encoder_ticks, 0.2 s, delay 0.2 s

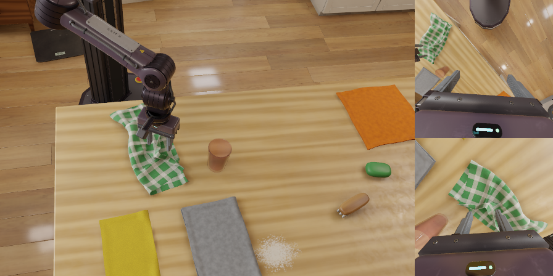R joints 95 58 -114 74 -69 7 3, 532 -437 92, 4 -1 -100, -97 -24 -4, 52. L joints 142 -10 -128 65 -75 65 155, 512 -33 430, 0 0 -100, 0 100 0, 110. Torso joints 760. Camera 960 -1003 1101, -26 53 -80, 83 55 10
3123,2706,751,2885,1263,2123,2082,52,3666,1938,593,2788,1195,2790,3812,110,760

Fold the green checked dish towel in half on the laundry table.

3089,2636,780,2745,1259,2146,2203,52,3666,1938,593,2788,1195,2790,3812,110,760
